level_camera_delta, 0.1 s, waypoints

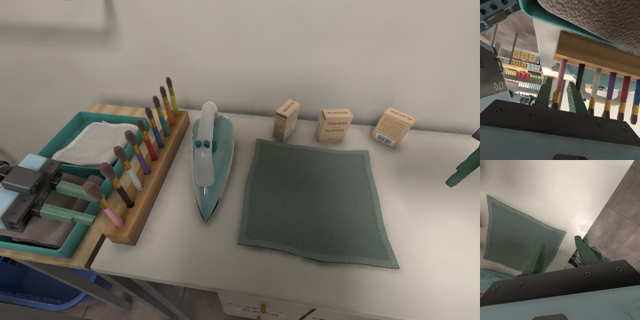R 327 266 171, 0 100 0, 49 0 -87, 56. L -254 355 202, 88 47 -5, 6 0 100, 30. Base. Head 9 49. Camera 1277, 0 75 66, 100 0 0

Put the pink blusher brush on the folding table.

R499500499500501500500 L514507499500501500500 B500499500 E501500
